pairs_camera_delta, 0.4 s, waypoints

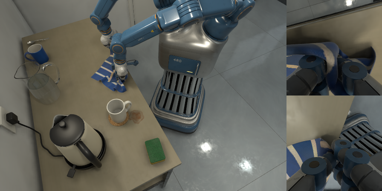R -175 -292 1073, 19 45 87, 73 -65 18, 0, tips 0 -3 115, 21 5 118, -21 5 118. L -116 -101 970, -4 58 81, 26 79 -55, 0, tips 0 3 115, 20 -5 118, -21 -2 117. Camera 1584, -4 -56 -83

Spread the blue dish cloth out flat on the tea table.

R: position x=+41 y=-2 z=+36 rotation rx=+3.0 ry=+3.2 rz=-2.2 thumb thumb_x=+0 thumb_y=+12 thumb_z=-9 index index_x=-5 index_y=-10 index_z=-5 middle middle_x=+5 middle_y=-10 middle_z=-6 | L: position x=+15 y=-4 z=+13 rotation rx=+0.6 ry=+2.0 rz=+0.4 thumb thumb_x=+0 thumb_y=-11 thumb_z=-9 index index_x=-5 index_y=+11 index_z=-6 middle middle_x=+5 middle_y=+7 middle_z=-4
